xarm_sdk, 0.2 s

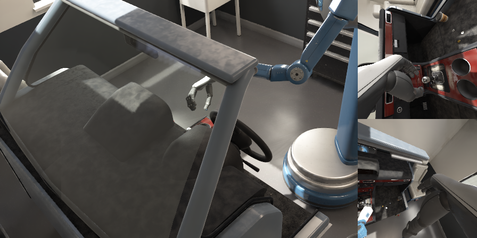R 842 6 1772, 0 0 -100, 100 0 0, 136, tips 21 -15 175, 30 148 177, 6 149 178, -18 150 173, -40 147 146. L 838 271 1018, 4 68 -74, -99 11 5, 54, tips 21 -49 177, 30 -123 178, 6 -125 178, -18 -107 173, -39 -99 155. Camera 672 2043 2513, 13 -74 -66, -99 -6 -13
right.set_servo_cartesian([842.1, 6.2, 1772.2, -179.9, 0.1, 90.0])
right.set_gripper_position(850)
right.move_thumb(21.2, -15.4, 175.3)
right.move_index(29.9, 148.4, 177.0)
right.move_middle(5.6, 149.1, 178.0)
right.move_ring(-17.8, 149.7, 172.7)
right.move_little(-39.9, 147.0, 145.9)
left.set_servo_cartesian([838.4, 270.5, 1018.5, 175.8, 42.4, -99.2])
left.set_gripper_position(335)
left.move_thumb(21.3, -49.3, 176.5)
left.move_index(29.7, -123.2, 177.9)
left.move_middle(5.9, -125.3, 178.0)
left.move_ring(-17.9, -107.2, 172.9)
left.move_little(-39.2, -98.7, 155.1)

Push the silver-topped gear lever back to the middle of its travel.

right.set_servo_cartesian([841.8, 5.0, 1772.3, -179.9, 0.1, 90.0])
left.set_servo_cartesian([847.7, 263.4, 965.0, 178.4, 34.9, -93.6])
left.set_gripper_position(269)
left.move_thumb(21.4, -50.7, 176.6)
left.move_index(29.7, -112.2, 177.9)
left.move_middle(5.9, -114.3, 178.0)
left.move_ring(-17.9, -96.2, 172.9)
left.move_little(-39.2, -87.7, 155.1)
